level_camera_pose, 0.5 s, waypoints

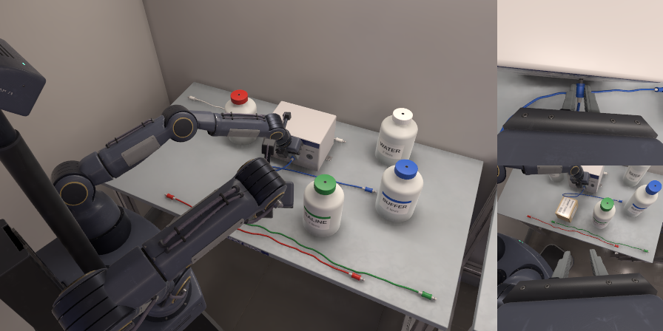R -8 719 558, 4 86 51, 100 0 -9, 36. L 88 1099 1058, 32 91 28, 87 -17 -46, 15. Base. Camera 1176, -5 73 68, 100 7 0
R498680390504586551600500491036 L522775515532591528587483454015 B500500500

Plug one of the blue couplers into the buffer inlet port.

L524775518533590528587483453000
